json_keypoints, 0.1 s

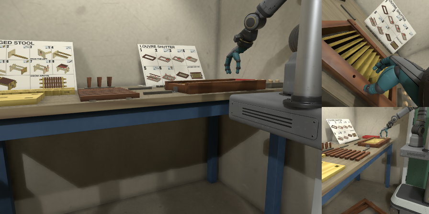R 425 -7 887, -1 0 -100, 100 5 -1, 46, tips 13 10 105, 18 68 105, 4 69 105. Base. Camera -389 582 893, 94 -29 -17, -30 -95 -2
{"arm": {"points": [426.4, -7.0, 1007.3, 392.4, -8.8, 887.6, 458.4, -5.6, 887.0], "thumb": [12.8, 9.9, 104.7], "index": [17.9, 68.2, 105.1], "middle": [3.5, 69.0, 105.4]}, "base": [0.0, 0.0, 0.000]}

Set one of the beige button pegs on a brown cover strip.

{"arm": {"points": [449.5, -61.5, 1018.8, 415.9, -58.8, 899.0, 481.9, -62.9, 898.6], "thumb": [12.9, 9.5, 104.7], "index": [18.0, 68.4, 105.1]}, "base": [-0.1, 0.0, 0.001]}
